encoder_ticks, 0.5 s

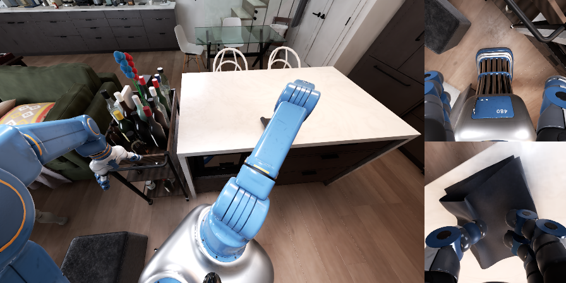R joints 83 41 -1 59 -3 60 -98, 89 -764 79, -1 0 -100, 96 27 -1, 19, tips 0 -21 115, 16 21 117, -15 21 117. L joints -52 43 -32 97 4 54 113, 447 -25 195, 0 0 -100, 0 -100 0, 115, tips 0 72 116, 15 -71 117, -15 -71 117. Torso joints 267. Camera 28 -58 684, 39 -47 -79, -77 -64 0
2995,2514,2041,2724,2014,2726,928,19,0,-21,115,16,21,117,-15,21,117,1459,2532,1680,3153,2092,2663,3329,115,0,72,116,15,-71,117,-15,-71,117,267

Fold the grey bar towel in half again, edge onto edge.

2987,2539,2035,2710,2011,2712,947,10,0,-17,114,16,16,116,-15,17,116,1459,2532,1680,3153,2092,2663,3329,115,0,72,116,15,-71,117,-15,-71,117,267
